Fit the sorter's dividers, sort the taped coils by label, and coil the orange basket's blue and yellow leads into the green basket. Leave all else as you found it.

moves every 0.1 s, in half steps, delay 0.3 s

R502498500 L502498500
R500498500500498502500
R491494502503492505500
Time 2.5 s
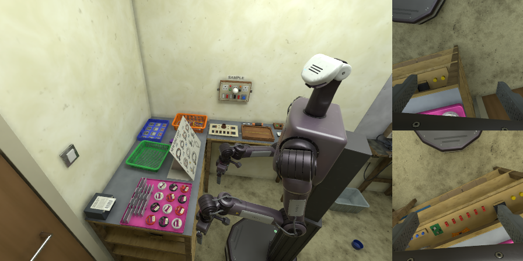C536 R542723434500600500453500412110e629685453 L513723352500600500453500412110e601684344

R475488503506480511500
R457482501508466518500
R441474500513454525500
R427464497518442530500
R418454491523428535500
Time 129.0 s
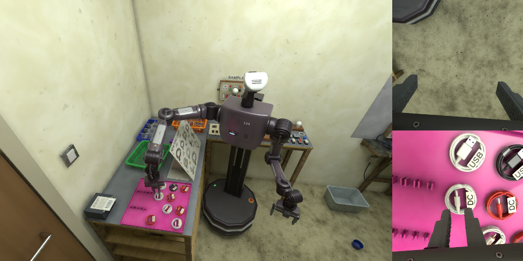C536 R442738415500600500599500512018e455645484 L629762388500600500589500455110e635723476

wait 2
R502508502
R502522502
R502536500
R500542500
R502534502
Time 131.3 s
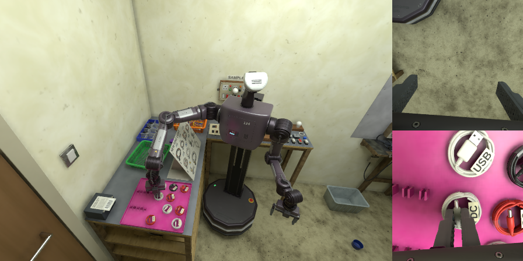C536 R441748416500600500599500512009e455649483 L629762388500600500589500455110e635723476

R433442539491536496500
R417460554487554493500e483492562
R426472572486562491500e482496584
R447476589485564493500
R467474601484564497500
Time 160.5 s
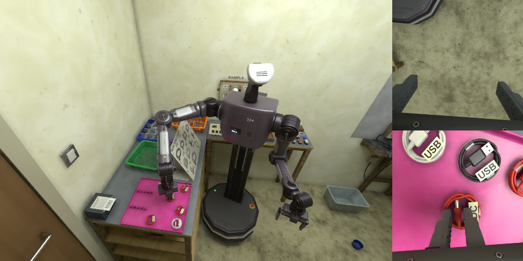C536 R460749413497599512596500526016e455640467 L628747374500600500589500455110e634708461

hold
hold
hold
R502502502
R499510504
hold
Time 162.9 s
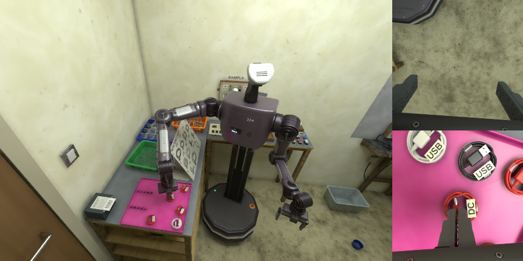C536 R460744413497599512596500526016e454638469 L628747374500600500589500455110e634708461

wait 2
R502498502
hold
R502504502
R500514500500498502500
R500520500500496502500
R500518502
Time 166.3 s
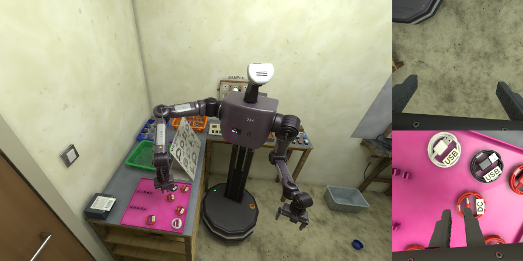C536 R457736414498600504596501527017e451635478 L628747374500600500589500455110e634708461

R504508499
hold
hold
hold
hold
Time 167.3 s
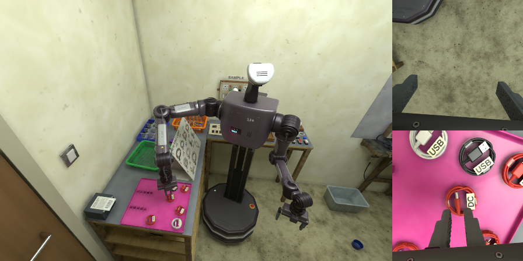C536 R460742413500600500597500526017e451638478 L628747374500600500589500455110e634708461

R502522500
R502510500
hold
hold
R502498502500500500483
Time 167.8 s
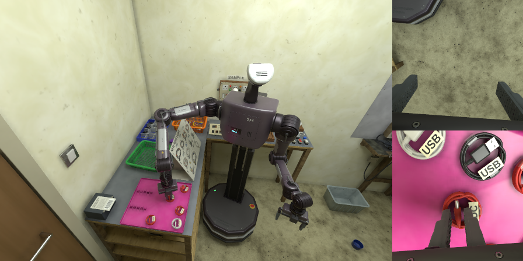C536 R460749413500600500596500527017e452642476 L628747374500600500589500455110e634708461

hold
hold
hold
hold
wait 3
R502484500
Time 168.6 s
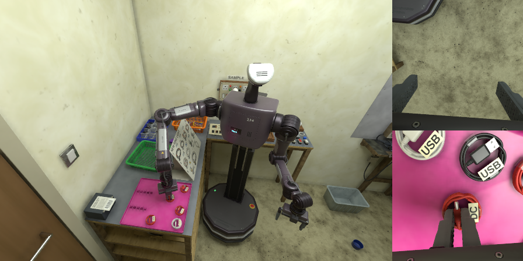C536 R460749413500600500596500527009e452642476 L628747374500600500589500455110e634708461

R498466502
R478446506500504502500e494472511
R455432511500510502500
R425438519500520502500
R400452530500530502500
R394468549498538502500
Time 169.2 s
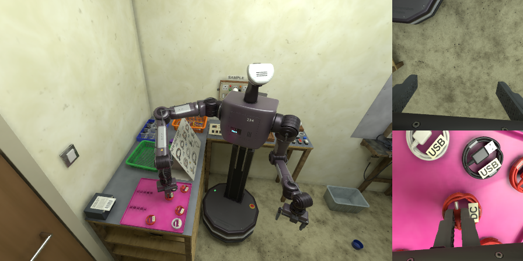C536 R456741413499600499597501525009e450636481 L628747374500600500589500455110e634709461

R399474565496542501500e496494558
R410478581496548501500e496490569
R423480594496552501500
R442486604496554501500
R458490612496556501500
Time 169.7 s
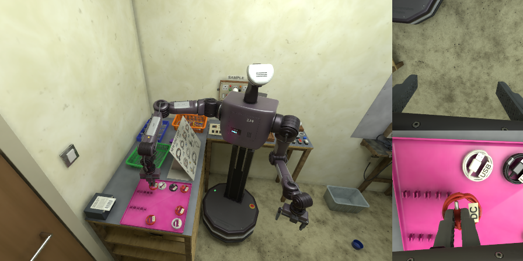C536 R429730426498600498600502491009e448633497 L628746374500600500589500455110e634707461

R479492620495556503500
R499494624495554503500
R506496626497552505500
R507496624497550505500
R505496624497548505500e562514593
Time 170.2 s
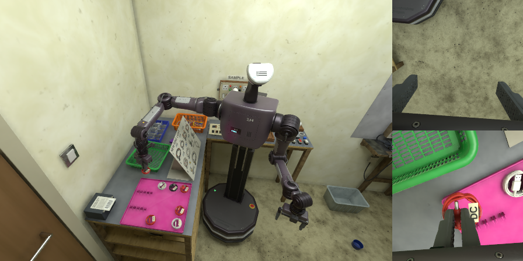C536 R417727457495600495581501441009e454636527 L628747374500600500589500455110e634708461

R503498625499548506500e566516583
R499498624499546506500e570516574
R497498624499544504500e567498563
R496500628501544504500e559486549
R492498627501544504500e553484540
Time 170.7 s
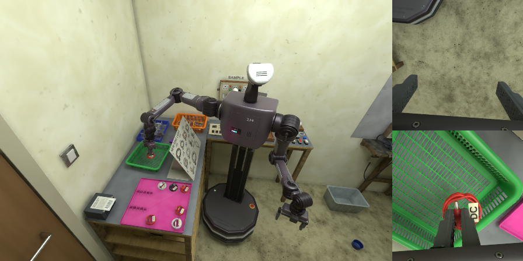C536 R417727492487599496544503410009e473640552 L628747374500600500589500455110e634708461

R490496627502544502500e545490530
R488498626502542500500e536500522
R490502625502540500500e529500516
R490502625502540498500e518498510
R494502627503538496500e507500504
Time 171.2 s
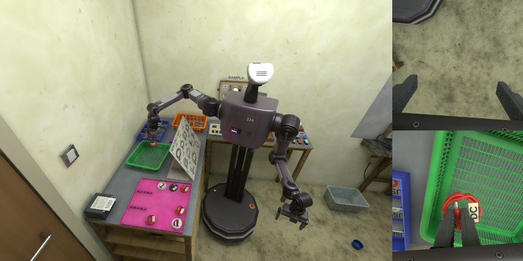C536 R415726531484599504499504400009e487637563 L628747374500600500589500455110e634708461

R498504626501536496500
R503506625500534498500
R507504624500530498500
R515502624500524500500
R524500621500518502500
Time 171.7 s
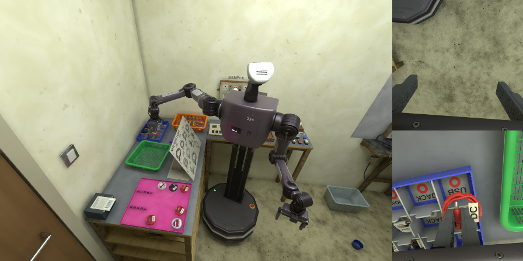C536 R413728567490599510463505407009e490637564 L628747374500600500589500455110e633707461

R532500619499512506500
R535500618500506510500
R531504607501502515500
R524510591501500515500
R515518556502500509500
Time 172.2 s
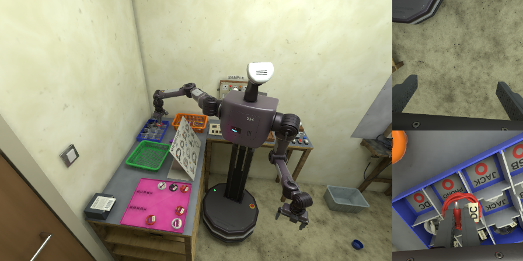C536 R419729598489599510449503414009e492637565 L628747374500600500589500455110e633707461

R503520523
R499512506
R500502498
hold
hold
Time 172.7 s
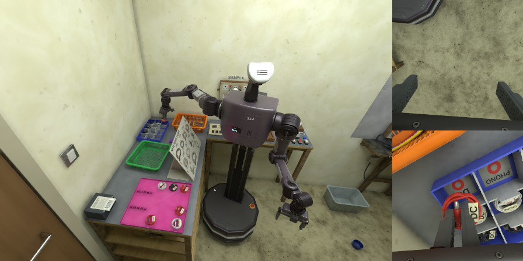C536 R423733615481598511449500414009e492641565 L628746374500600500589500455110e633707461

hold
hold
hold
R503500496
R503498496
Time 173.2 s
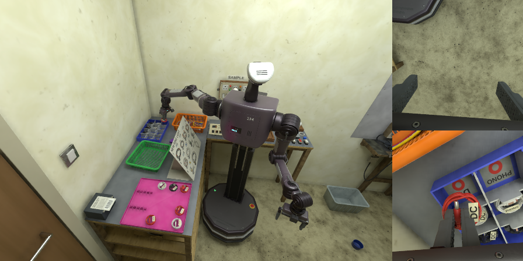C536 R423733615481598511449500414009e493641565 L628747374500600500589500455110e633707461

hold
hold
hold
R502514498
R502534498
R500550498
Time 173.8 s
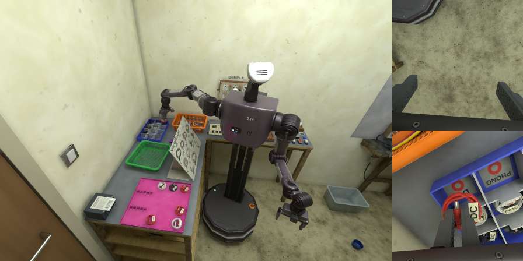C536 R423733614481598511449500414009e493641565 L628747374500600500589500455110e633707461

R502558498
R500546498
R502526500500500500510
R502510500500500500509
R502502498
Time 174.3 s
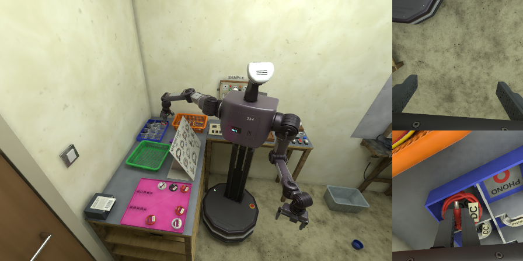C536 R423746614481598511449500414009e488649561 L628746374500600500589500455110e633707461

hold
hold
hold
hold
hold
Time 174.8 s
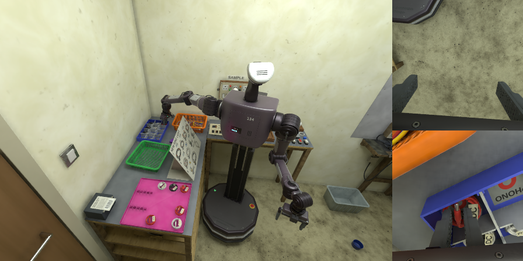C536 R423748614481598511449500414018e487651560 L628747374500600500589500455110e633707461

hold
hold
R504496499
hold
hold
hold
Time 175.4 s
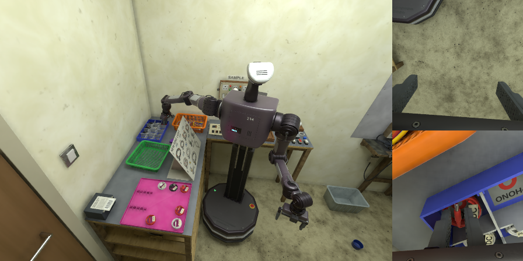C536 R423748614481598511449500414018e487651561 L628747374500600500589500455110e633707461

R500484498
R501466496
R503446486
R501432467501498496500
R488436432500494490500
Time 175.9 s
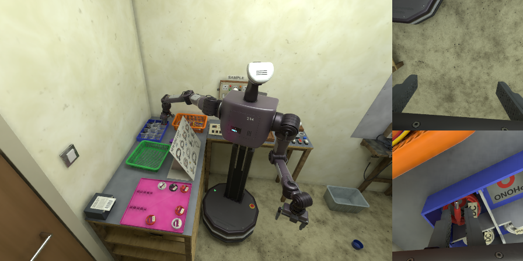C536 R423743614481598511449500414018e489648562 L628746374500600500589500455110e633707461

R477454397499492484500
R478474381499488484500
R481484376500484488500
R489488377502482492500
R495490376501478496500
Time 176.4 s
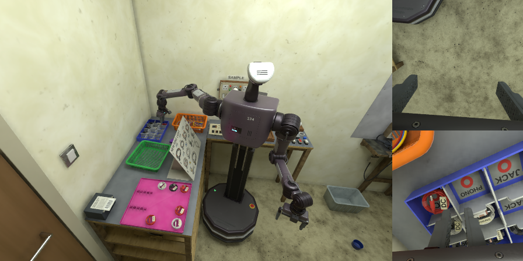C536 R419731593491599510455505411018e492638565 L628747374500600500589500455110e634707461

R499492377500472498500
R501496376500470500500
R504500374498468502500
R506500375498466502500
R507500377498466502500e476510487
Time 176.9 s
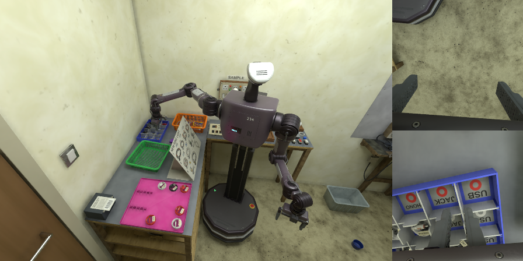C536 R417729558492599510477508403018e490636564 L628747374500600500589500455110e633707461

R508500375498464502500e471510484
R508498375498464502500e460504475
R508498375498462500500e452502467
R503498376498462498500e440502455
R499498377500462498500e434498445
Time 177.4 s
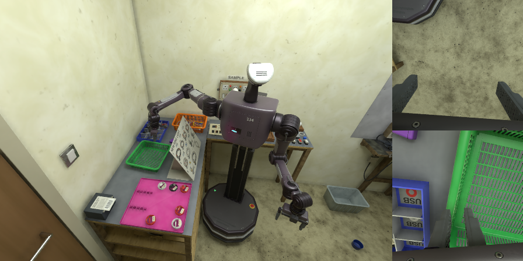C536 R418729523488599505511507401018e483637560 L628747374500600500589500455110e634708461

R497498375500462498500e432498435
R497498377499464496500e435502427
R499496377499466496500
R501496378501466496500
R503498378501466494500
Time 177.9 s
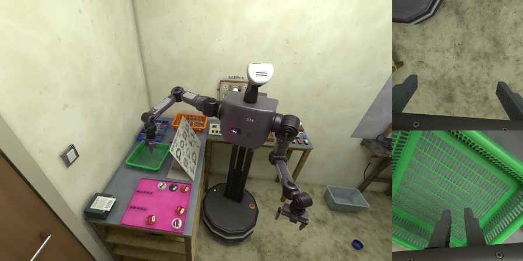C536 R417729488490599501546506411018e465637544 L628747374500600500589500455110e634708461

R505496376501468496500
R507496377501470496500
R511496378501472496500
R523496380501472496500
R535496383500474498500e490494392
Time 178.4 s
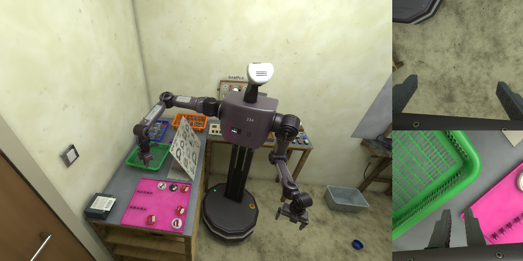C536 R417729453494600500572504430018e451635516 L628747374500600500589500455110e634708461

R557498395500476498500
R580498408501478496500
R596502424501480496500
R603504429500482498500
R606508434500486498500e514504433
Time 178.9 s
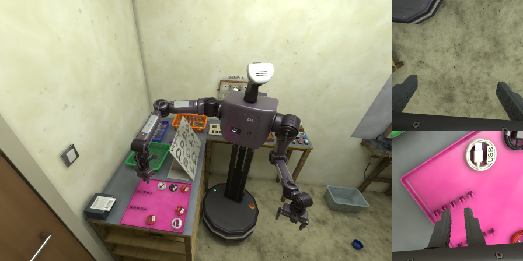C536 R430729422498600500587502450018e449635489 L628747374500600500589500455110e634707461

R607508437498490498500e517500436
R608508441498492500500
R608510445
R599516447500498500500
R583520454
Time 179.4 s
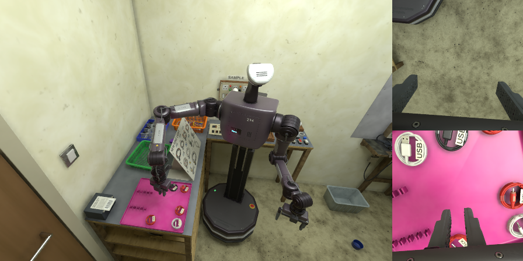C536 R458732403500600500592500461018e453637472 L628747374500600500589500455110e634708461

R551524472
R522524490
R504514501
R500504502
hold
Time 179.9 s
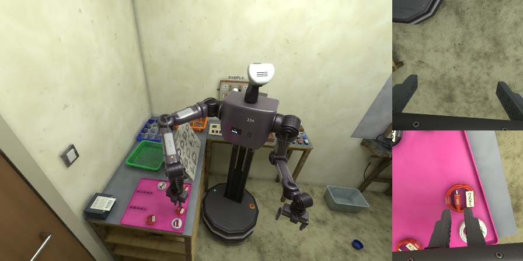C536 R477738393499600500593501462018e459641459 L628747373500600500589500455110e634708461

hold
R502498502
hold
R500504502
R499514504
R499528504e505508495
R499542504e508514491
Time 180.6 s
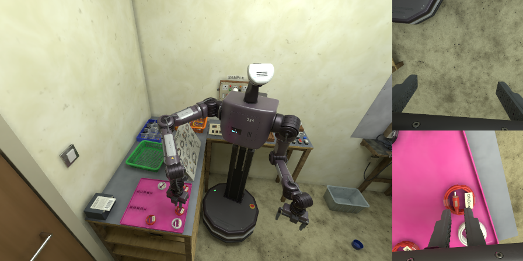C536 R477739393500600500593500462018e459642459 L628747374500600500589500455110e634708461

R500542502
R500530502
R500514502
R502506502
hold
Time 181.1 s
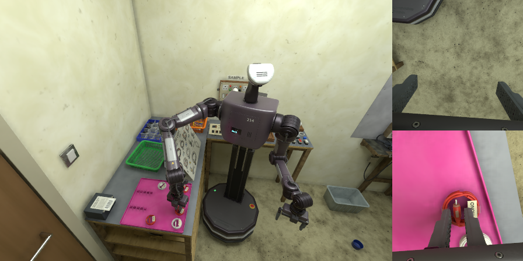C536 R476748393500600500593500462018e461646457 L628747373500600500589500455110e634708461

hold
R502498502500500500482
hold
hold
hold
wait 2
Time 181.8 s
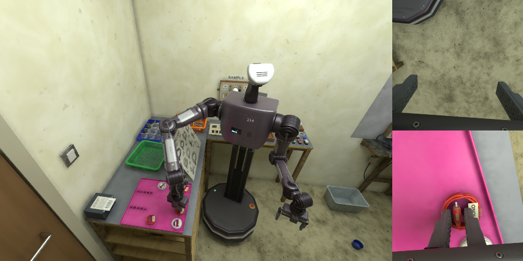C536 R476749393500600500593500462016e461646457 L628747374500600500589500455110e634708461

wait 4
R499500504
hold
hold
R500500502
hold
R500496502
R500484502
R497468504
R481446512
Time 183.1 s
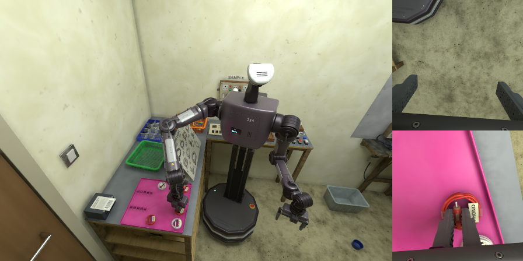C536 R476749393500600500593500462010e461646457 L628747374500600500589500455110e634708461

R460432526
R430440543498502498500e469464553
R405454554
R396468560498500498500
R395476564498498500500
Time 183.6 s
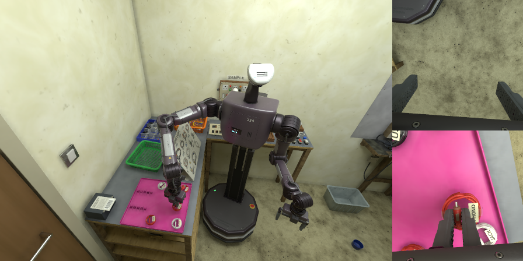C536 R470737397500600500593500462010e455639467 L628747373500600500589500455110e634708461

R396478566498498500500
R399480571498498500500e487484561
R406486578498496502500
R413490586497492504500
R428494599497490504500
